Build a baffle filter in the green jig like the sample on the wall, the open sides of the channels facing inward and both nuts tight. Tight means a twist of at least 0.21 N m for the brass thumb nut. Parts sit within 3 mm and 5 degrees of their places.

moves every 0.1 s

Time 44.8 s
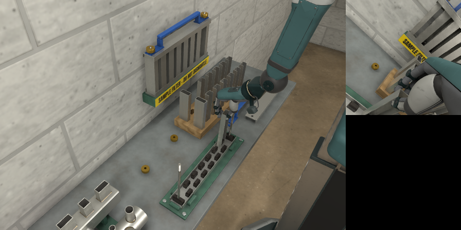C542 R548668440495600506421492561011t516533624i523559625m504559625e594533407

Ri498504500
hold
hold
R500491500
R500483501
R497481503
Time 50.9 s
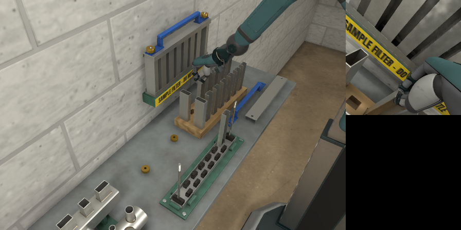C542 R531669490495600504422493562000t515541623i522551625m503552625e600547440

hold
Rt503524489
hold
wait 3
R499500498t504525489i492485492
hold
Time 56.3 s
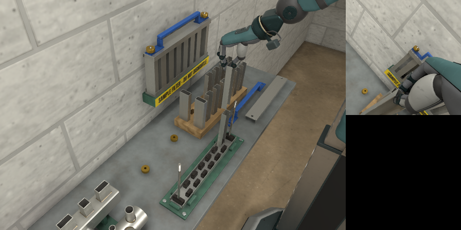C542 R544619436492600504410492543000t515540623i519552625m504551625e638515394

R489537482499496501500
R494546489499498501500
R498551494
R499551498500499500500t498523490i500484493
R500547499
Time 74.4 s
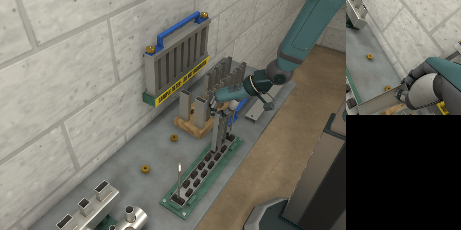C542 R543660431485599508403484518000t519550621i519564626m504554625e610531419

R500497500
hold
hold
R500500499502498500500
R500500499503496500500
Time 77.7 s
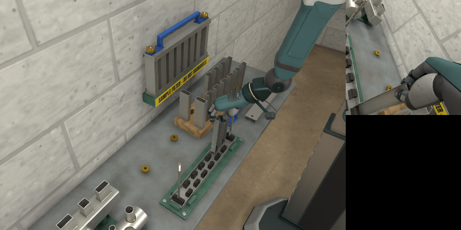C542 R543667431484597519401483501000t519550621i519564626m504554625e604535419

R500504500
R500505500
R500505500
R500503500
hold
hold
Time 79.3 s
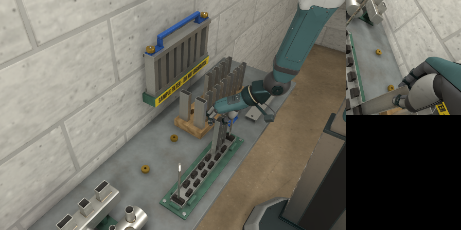C542 R543669431484597519401483501011t516539624i518571626m504559625e602537419

hold
hold
R500492500t500499500
R500484500
R501480500
R501482500
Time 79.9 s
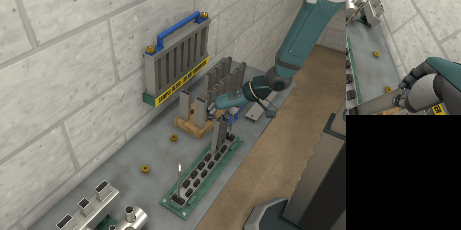C542 R543665431484597519401483501011t516539624i518571626m504559625e606533418

R500489500500500500500
Ri501500500
hold
Rt499500500i502501499
Rt500494500i502494499m500493498
Rt501494499i503495500
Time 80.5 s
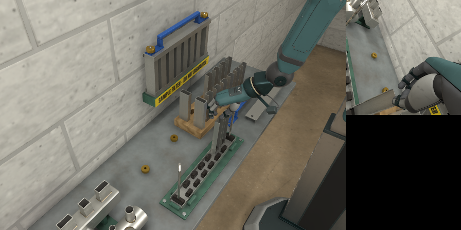C542 R543661431483597519401483501011t515537624i520570626m504557624e609531418

Rt501494500m500493498
Rt500492500i501496500
Rt499490500i500495500
Rt499488501i500495500
Rt499489500i500494499
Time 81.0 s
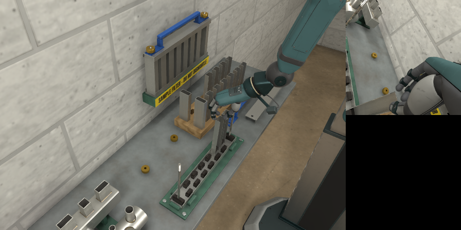C542 R543661431483597519401483501017t515525624i522562626m504550622e609531418

Rt500497500i499493498
Rt500502500i499493498
Ri499494499
Rt500503500i500494499
hold
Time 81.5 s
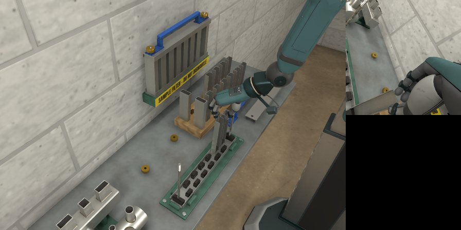C542 R543661431483597519401483501014t515523624i521553624m504550622e609531418

hold
Ri500499499
hold
hold
hold
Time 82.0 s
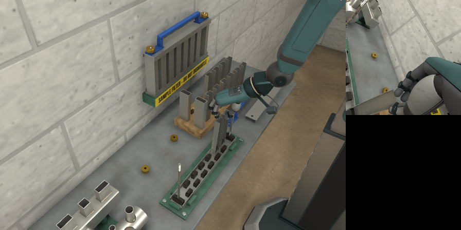C542 R543661431483597519401483501011t515524624i521549622m504550622e609531418

hold
hold
R500498500
R500491500
R499484502500501500500
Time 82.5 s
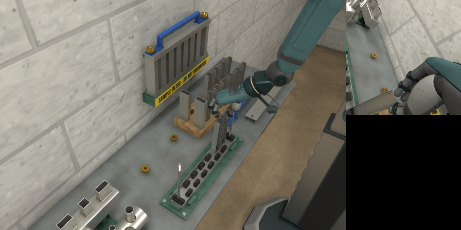C542 R543660431483597519401483501011t515524624i521549622m504550622e610530418

R496485508498503499500
R491490515497506498500
R485495527495509497500
R480496538493513496500
R478496548492516495500
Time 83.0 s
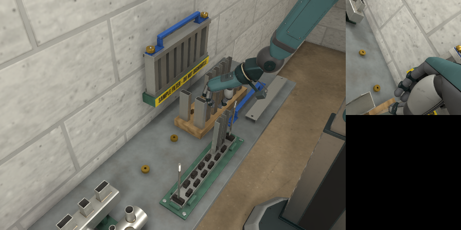C542 R537655441490598514402488515011t515524624i521549622m504550622e613529421

R479496553491517495500
R481496557491518495500
R483497557491518496500
R487497555492516497500
R491497549494514497500
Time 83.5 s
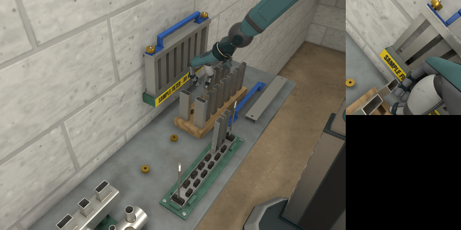C542 R528653468500600499411501545011t515524624i521549622m504550622e608536432

R494500538495511498500
R497505526497507499500
R499513514
R501517505500501500500
R501513501
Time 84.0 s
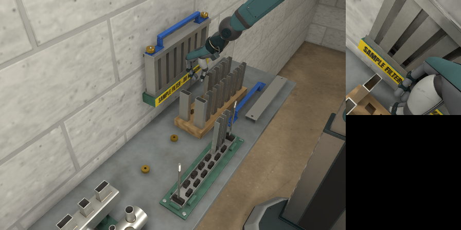C542 R526657479503600493417506555011t515524624i521549622m504550622e605541438

hold
hold
hold
B496500500
B483500500
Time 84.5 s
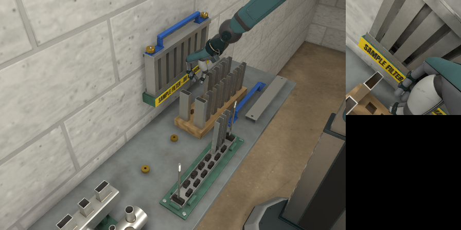C542 R526659479503600494417506555011t515524624i521549622m504550622e604542439

B467500500
B455500499
B451500499
B457500499
B471500500
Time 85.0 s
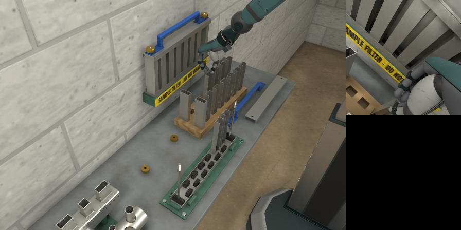C542 R539659497502600493417506555011t515524624i521549622m504550622e617542456

hold
hold
hold
hold
hold
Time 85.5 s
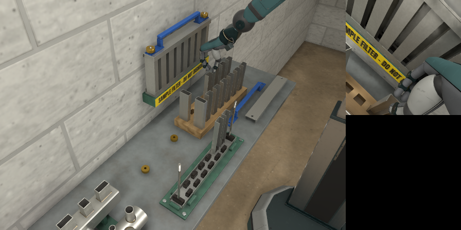C542 R540659499502600494417506555011t515524624i521549622m504550622e618542458

hold
hold
R496505503501500502500
R493511508503500503500
R493517507503499503500
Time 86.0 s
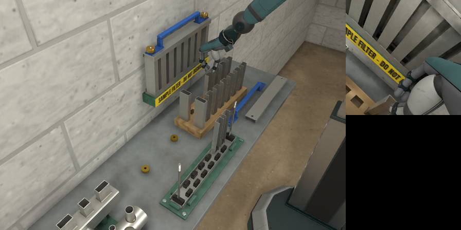C542 R539660500501600495417504555011t515524624i521549622m504550622e617544459

R496520503
R499521500
R500519500
R500512500
hold
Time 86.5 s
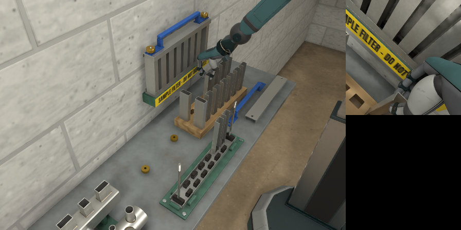C542 R537670501499600497416501555011t515524624i521549622m504550622e613550462

hold
hold
Rt500508500i499496498m501494496
Rt498505501m501493495
R500500500t498505501i500496498m501494496
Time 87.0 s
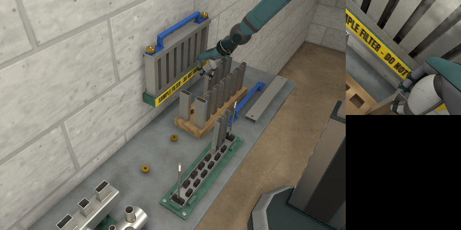C542 R538670501499600497416501555003t515528625i520547621m505546619e613550462

Rt500507500i500498498m500496496
Rt501510499i500498498
Rt501511498m500497496
Rt501512498i500496497m500496496
Rt501513497m501495495
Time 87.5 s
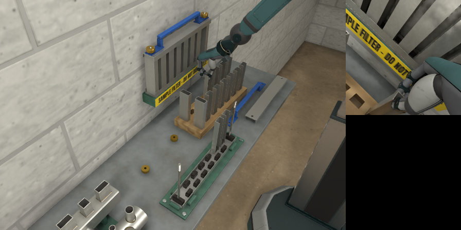C542 R538670501499600497416501555000t514532626i521546620m505544616e613550462

Rt501515496
Rt502518494
Rt502519494m501495497
hold
R500499500
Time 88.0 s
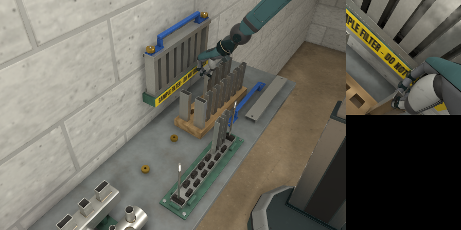C542 R538670501499600497416501555000t515534625i521547620m504544616e613550462

R500492500
R501484500499501499500
R503480499497501496500
R504479497495501492500
R505478496493501489500
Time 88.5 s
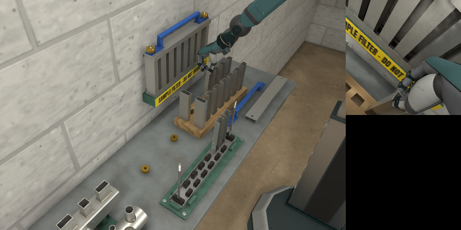C542 R539663501505600492417508555000t515534625i521547620m504544616e616546460

R505476496492501487500
R506476496491501486500
R505476496492501487500
R503481497494500490500
R502486498495500492500
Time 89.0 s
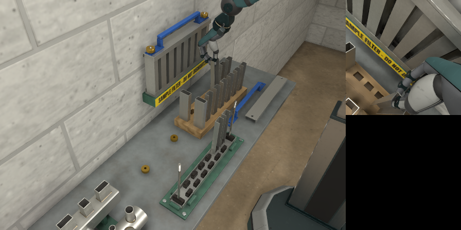C542 R542651498525594479422533554000t515534625i521546619m504544616e617544459

R501492499
hold
hold
hold
R501495500501500502500
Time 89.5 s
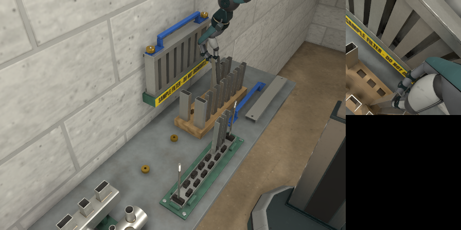C542 R542649498529593477424537553000t515534625i521546619m504544616e617544459

R501491499503500504500
R502486499504499507500
R502483498505499508500
R501476499504500507500
R501469499503500506500
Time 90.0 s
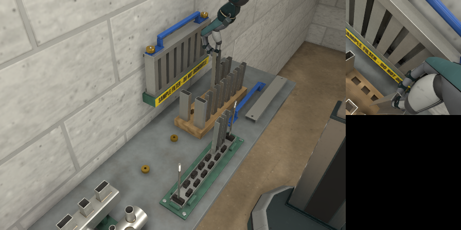C542 R543640498518597484420524555000t515534625i521546619m504544616e623537456

R501463499
R501461498
R503466493500499500500
R506473486500498500500
R511482475500497500500
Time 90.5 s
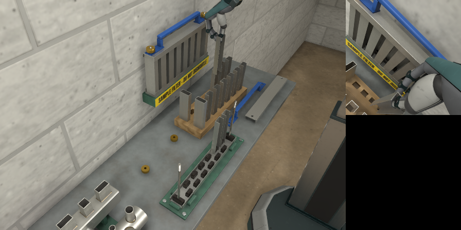C542 R544625495516598485418521554000t515534625i521546619m504544616e631529450

R516487465500496500500
R521490457499495500500
R525491454499495500500
R527491454499495500500
R527491458499495499500
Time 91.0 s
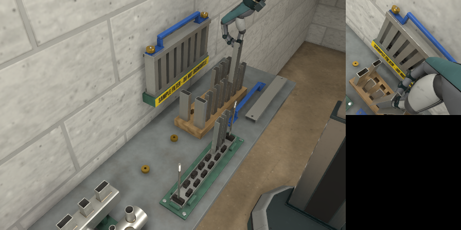C542 R557619472516598487414520546000t515534625i521546619m504544616e645520439

R523493466499496499500
R517495474499497499500
R508497485
hold
R500500499500500500500
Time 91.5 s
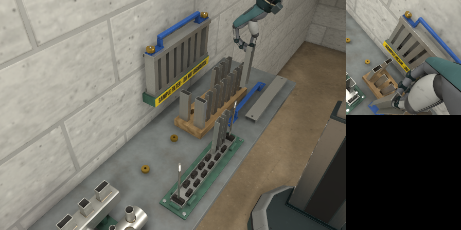C542 R563617463517598486412521543000t515534625i521546619m504544616e653517434

hold
hold
hold
B507500500
R499500500 B520500500
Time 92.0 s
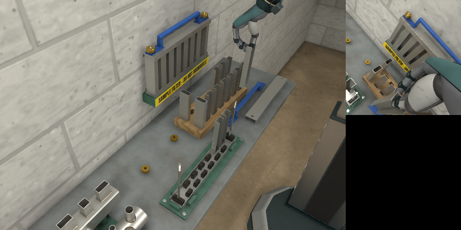C542 R562617462517598486412521543000t515534625i521546619m504544616e653517433

B535500500
B548500501
B557500501
B562500501
B562500501
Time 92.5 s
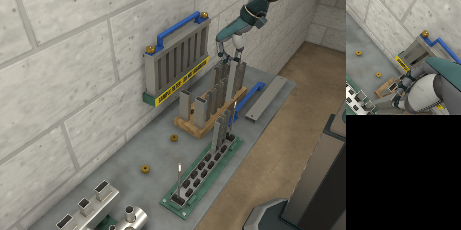C542 R548617442517598486412521543000t515534625i521546619m504544616e638517413

B559500501
B552500501
B542500500
B529500500
B514500500
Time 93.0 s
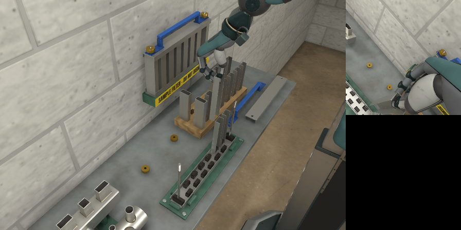C542 R532617421517598487412521542000t515534625i521546619m504544616e624517393

hold
hold
hold
hold
hold
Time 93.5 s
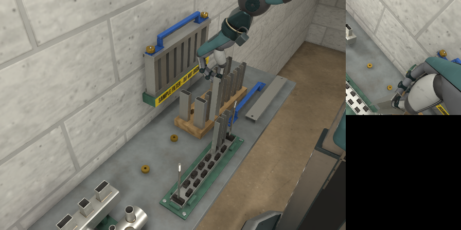C542 R533617421517598487412521542000t515534625i521546619m504544616e623517392

hold
R501509501
R500521500
R500533501
R500540502
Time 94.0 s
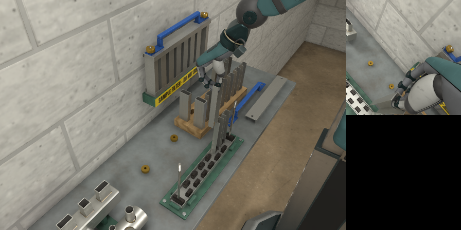C542 R533627422517598487412521543000t515534625i521546619m504544616e619518394

R501547502500500501500
R500549501
R500547501
R501543501
R501536501500500501500
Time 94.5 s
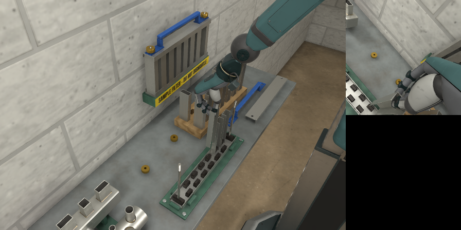C542 R533649422517598487412521543000t515534625i521546619m504544616e605525400

R501528501
R500523500
R500520500
R500512500500500500500
hold
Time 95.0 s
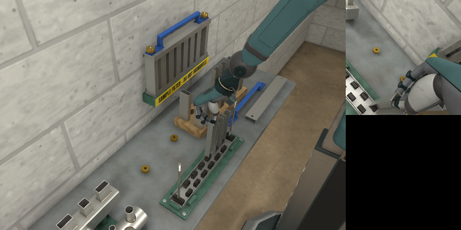C542 R533661422516598487412520543000t515534625i521546619m504544616e597530403

hold
hold
hold
R500501500
R501502500
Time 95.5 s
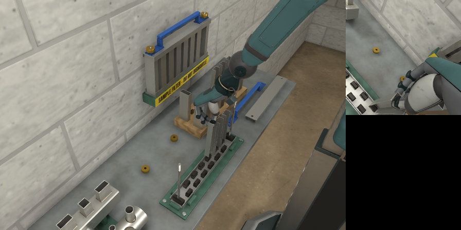C542 R533661422516598487412520543000t515534625i521546619m504544616e596530403

R502503500
R501504500
R500504500
R500504500
R500505500
